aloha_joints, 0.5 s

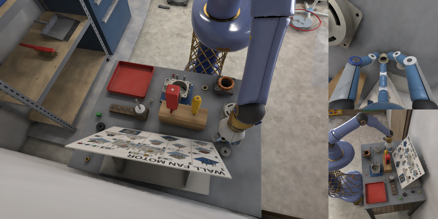R joints -10 59 0 83 -1 38 12, 590 98 17, 1 0 -100, 100 -3 1, 21, tips 0 -18 147, 16 9 147, -17 10 147. Torso joints 594. Base. Camera 823 -60 688, -41 -14 -90, -23 97 -5
[-0.178, 1.025, 0.007, 1.441, -0.009, 0.670, 0.217, 0.15, 0.000, -0.018, 0.147, 0.016, 0.009, 0.147, -0.017, 0.010, 0.147, 0.594, 0.000, 0.000, 0.000]

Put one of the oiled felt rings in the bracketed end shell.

[-0.176, 0.990, 0.008, 1.453, -0.009, 0.693, 0.215, 0.04, 0.000, -0.016, 0.146, 0.013, 0.008, 0.145, -0.014, 0.008, 0.145, 0.594, 0.000, 0.000, 0.000]
